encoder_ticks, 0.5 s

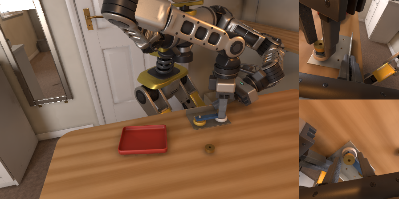R joints -46 134 41 123 -72 64 30, 361 -211 824, 0 1 -100, 50 -86 -1, 40. L joints 64 11 -80 87 120 -57 113, 316 -165 802, -50 -74 -45, -83 56 0, 3. Torso joints 264. Base. Camera 612 -709 1189, -67 55 -51, 67 73 -9
1521,3567,2515,3452,1234,2771,2386,40,2776,2174,1137,3036,3410,1397,3330,3,264,0,0,2048

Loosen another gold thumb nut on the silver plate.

1565,3602,2456,3451,1271,2723,3003,40,2776,2174,1137,3037,3410,1398,3331,0,264,0,0,2048
